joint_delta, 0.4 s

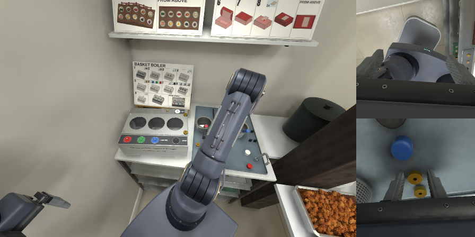R joints 74 26 0 118 19 20 57, 193 -494 22, 18 10 -98, -49 87 0, 39. L joints -42 -12 -4 113 -16 91 60, 250 156 381, 0 0 -100, 34 -94 0, 110. Torso joints 594. Base. Head -47 48. Camera 25 -59 766, 46 -49 -74, -73 -68 0

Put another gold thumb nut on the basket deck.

R499499499500499502501461 B500500500
